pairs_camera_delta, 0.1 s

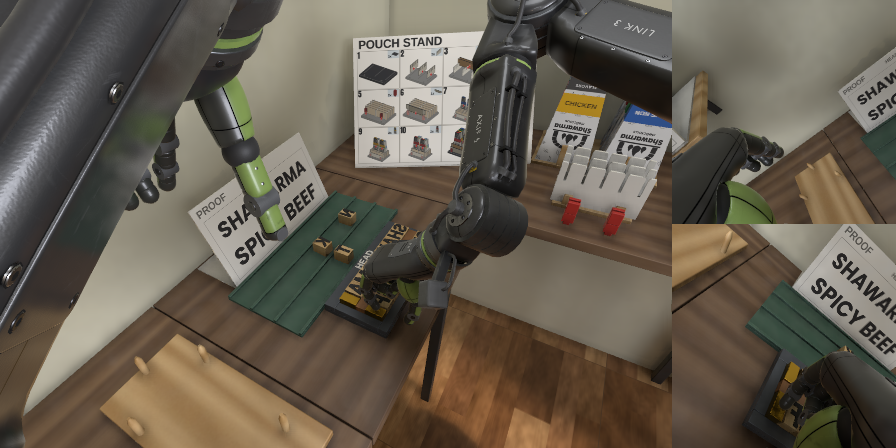R 82 128 575, 9 77 63, -85 -27 46, 24, tips 15 19 124, 15 73 125, 7 43 74, -10 41 66, -21 39 60. L -92 -17 282, 7 77 64, 85 29 -44, 96, tips 15 12 123, 21 -106 124, 4 -106 125, -13 -107 122, -28 -104 102. Base. Camera 514, -7 -77 -64

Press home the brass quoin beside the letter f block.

R: position x=+2 y=+3 z=+2 rotation rx=-0.2 ry=+0.3 rz=-0.3 grip=+1 thumb thumb_x=+0 thumb_y=+0 thumb_z=+0 index index_x=+0 index_y=+2 index_z=+1 middle middle_x=+0 middle_y=+0 middle_z=+0 ring ring_x=+0 ring_y=+0 ring_z=-1 little little_x=+0 little_y=+0 little_z=+0 | L: position x=-1 y=+0 z=+1 rotation rx=+0.0 ry=+0.0 rz=-0.1 | base forward=+0 left=+0 turn_left=+0.0
